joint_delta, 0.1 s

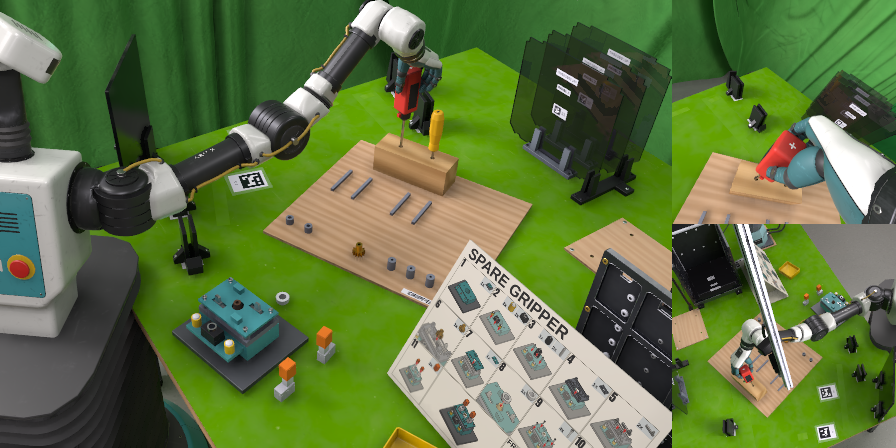R joints 101 45 40 15 -90 4, 579 -675 249, 14 14 -98, 77 -63 2, 34, tips 21 26 127, 22 76 126, 4 74 127, -13 63 122, -28 66 109. Torso joints 156. Base. Camera -879 -612 1088, 75 5 -66, 9 -100 3

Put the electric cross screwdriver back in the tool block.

R476506524517495509486t501549478i499472492m501479492l500500500 B500500500
